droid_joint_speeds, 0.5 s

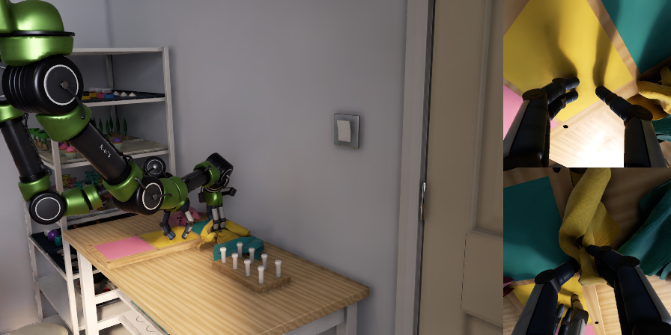R joints -20 34 63 34 -74 114, 654 51 830, 7 0 -100, -14 -99 -1, 0, tips 0 -5 144, 12 8 146, -12 5 147. L joints -7 7 100 -156 75 -38, 544 116 815, 0 0 -100, 70 -72 0, 24, tips 0 21 145, 12 -20 147, -12 -20 147. Torso joints 600. Base. Camera -204 -1303 1383, 59 78 -21, 80 -60 -3

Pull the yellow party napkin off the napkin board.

[-0.01, 0.00, 0.04, -0.01, -0.03, 0.03, 1.00, 0.000, 0.000, 0.000, 0.000, 0.000, 0.000, 0.000, 0.000, 0.000, 0.00, 0.00, 0.00, 0.00, 0.00, 0.00, 0.73, 0.000, 0.000, 0.000, 0.000, -0.003, 0.000, 0.000, 0.000, 0.000, 0.000, 0.000, 0.000, 0.000]
